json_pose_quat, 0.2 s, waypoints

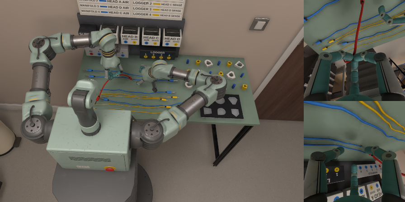R 513 -164 936, 41 37 -83, 0 91 41, 59, tips 0 -37 147, 33 19 146, -33 19 146. L 427 -10 1036, -16 -6 -99, 16 -99 3, 1, tips 0 6 134, 10 -7 133, -6 -3 134. Base. Camera -339 -192 2035, 53 -2 -85, 3 -100 5
{"right": {"position": [0.513, -0.164, 0.936], "rotation": [0.206, 0.043, 0.956, 0.205], "gripper": 0.059, "thumb": [0.000, -0.037, 0.147], "index": [0.033, 0.019, 0.146], "middle": [-0.033, 0.019, 0.146]}, "left": {"position": [0.427, -0.010, 1.036], "rotation": [0.022, 0.993, 0.079, -0.080], "gripper": 0.001, "thumb": [0.000, 0.006, 0.134], "index": [0.010, -0.007, 0.133], "middle": [-0.006, -0.003, 0.134]}, "base": [0.000, 0.000, 0.000]}

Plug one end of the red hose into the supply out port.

{"right": {"position": [0.515, -0.129, 0.924], "rotation": [0.218, 0.081, 0.956, 0.179], "gripper": 0.050, "thumb": [0.000, -0.032, 0.147], "index": [0.029, 0.017, 0.146], "middle": [-0.029, 0.017, 0.146]}, "left": {"position": [0.427, -0.011, 1.036], "gripper": 0.000, "thumb": [0.000, 0.001, 0.130], "index": [0.004, -0.002, 0.129], "middle": [0.000, 0.000, 0.129]}}
